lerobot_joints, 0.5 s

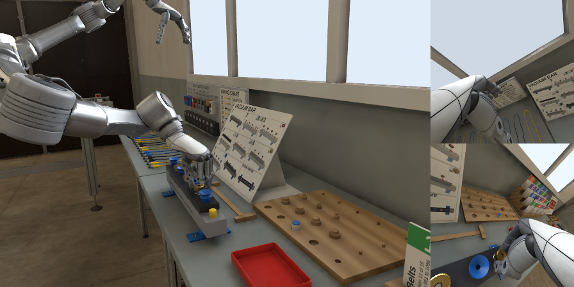R joints 6 80 -31 128 31 -90 112, 476 -524 99, 0 0 -100, 47 -88 0, 11, tips 15 31 134, 16 70 135, 7 47 79, -11 44 71. L joints 111 36 -67 70 -102 90 -124, 674 -30 506, 0 0 -100, -100 0 0, 104, tips 9 10 133, 25 -112 135, 6 -113 135, -11 -113 131. Torso joints 759. Camera 85 -1242 415, 51 82 -24, 84 -54 -5
{"right_j1.pos": 6.3, "right_j2.pos": 80.1, "right_j3.pos": -31.0, "right_j4.pos": 128.3, "right_j5.pos": 31.1, "right_j6.pos": -90.2, "right_j7.pos": 111.7, "right_grip.pos": 11, "right_thumb_x.pos": 15.4, "right_thumb_y.pos": 31.0, "right_thumb_z.pos": 134.0, "right_index_x.pos": 16.1, "right_index_y.pos": 70.4, "right_index_z.pos": 135.5, "right_middle_x.pos": 6.8, "right_middle_y.pos": 47.0, "right_middle_z.pos": 79.4, "right_ring_x.pos": -10.8, "right_ring_y.pos": 43.8, "right_ring_z.pos": 70.7, "left_j1.pos": 110.7, "left_j2.pos": 36.5, "left_j3.pos": -66.7, "left_j4.pos": 69.6, "left_j5.pos": -102.3, "left_j6.pos": 89.9, "left_j7.pos": -123.6, "left_grip.pos": 100, "left_thumb_x.pos": 8.8, "left_thumb_y.pos": 9.9, "left_thumb_z.pos": 133.1, "left_index_x.pos": 24.9, "left_index_y.pos": -112.5, "left_index_z.pos": 134.8, "left_middle_x.pos": 6.5, "left_middle_y.pos": -112.6, "left_middle_z.pos": 135.3, "left_ring_x.pos": -11.4, "left_ring_y.pos": -113.2, "left_ring_z.pos": 131.3, "t1.pos": 759.2}

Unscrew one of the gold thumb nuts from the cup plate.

{"right_j1.pos": -1.1, "right_j2.pos": 86.8, "right_j3.pos": -28.8, "right_j4.pos": 128.7, "right_j5.pos": 28.2, "right_j6.pos": -71.1, "right_j7.pos": 99.4, "right_grip.pos": 0, "right_thumb_x.pos": 16.3, "right_thumb_y.pos": 41.8, "right_thumb_z.pos": 131.4, "right_index_x.pos": 18.4, "right_index_y.pos": 58.5, "right_index_z.pos": 132.1, "right_middle_x.pos": 6.9, "right_middle_y.pos": 47.1, "right_middle_z.pos": 73.4, "right_ring_x.pos": -10.8, "right_ring_y.pos": 43.8, "right_ring_z.pos": 65.4, "left_j1.pos": 110.7, "left_j2.pos": 36.5, "left_j3.pos": -66.7, "left_j4.pos": 69.7, "left_j5.pos": -102.3, "left_j6.pos": 89.9, "left_j7.pos": -123.6, "left_grip.pos": 100, "left_thumb_x.pos": 8.8, "left_thumb_y.pos": 9.9, "left_thumb_z.pos": 133.1, "left_index_x.pos": 24.9, "left_index_y.pos": -112.5, "left_index_z.pos": 134.8, "left_middle_x.pos": 6.5, "left_middle_y.pos": -112.6, "left_middle_z.pos": 135.3, "left_ring_x.pos": -11.4, "left_ring_y.pos": -113.2, "left_ring_z.pos": 131.3, "t1.pos": 759.3}
